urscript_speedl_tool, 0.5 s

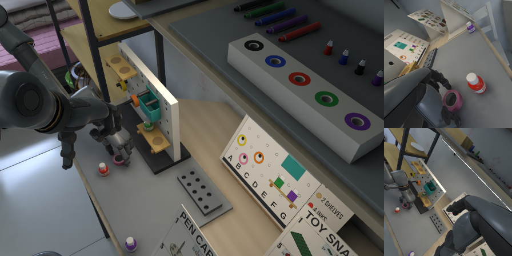R -192 487 426, 0 100 0, 56 0 83, 96, tips 17 -13 122, 29 103 125, 6 107 125, -13 40 67. L -242 894 716, 2 100 -1, -84 2 54, 39, tips 17 -9 123, 27 -84 125, 6 -44 75, -13 -40 67. Camera 921, 0 73 69, 100 0 0

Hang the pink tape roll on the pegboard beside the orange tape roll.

speedl(in_tool([0.000, 0.000, 0.000, 0.00, 0.00, 0.00]), a=5) # right
rq_move(0) # right
set_thumb([0.000, 0.000, 0.000]) # right
set_index([0.000, 0.000, 0.000]) # right
set_middle([0.000, 0.000, 0.000]) # right
set_ring([0.000, 0.000, 0.000]) # right
speedl(in_tool([0.000, 0.000, 0.000, 0.00, 0.00, 0.00]), a=5) # left
rq_move(180) # left
set_thumb([0.000, -0.012, 0.000]) # left
set_index([0.000, 0.018, 0.000]) # left
set_middle([0.000, 0.000, 0.000]) # left
set_ring([0.000, 0.000, 0.000]) # left
